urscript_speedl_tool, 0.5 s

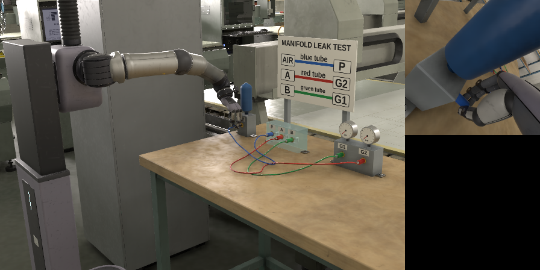R 109 518 1854, -3 100 -2, 52 0 -85, 7, tips 13 27 104, 19 48 105, 6 46 105, -9 37 47. Base. Camera 569, -1 29 96, 100 4 0

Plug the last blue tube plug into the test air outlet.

speedl(in_tool([0.017, -0.002, -0.003, -0.01, -0.02, 0.02]), a=5)
rq_move(255)
set_thumb([-0.003, -0.003, 0.000])
set_index([0.000, 0.002, 0.001])
set_middle([0.000, 0.000, 0.000])
set_ring([0.000, 0.000, 0.000])
set_base([0.000, 0.000, 0.000])
